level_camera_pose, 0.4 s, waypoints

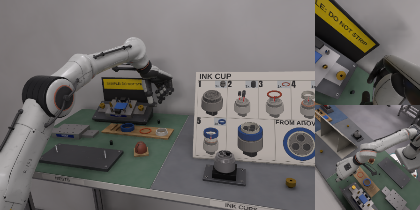R -17 383 1097, 15 98 -10, 47 1 88, 13, tips 24 42 154, 24 91 157, 9 62 106, -14 57 94, -30 55 85. Camera 1350, -2 33 94, 100 6 0
R496596524515598490547501588013t500500500i500500500m500500500r500500500l500500500

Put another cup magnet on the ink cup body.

R496598526516598492547500588012l501500500
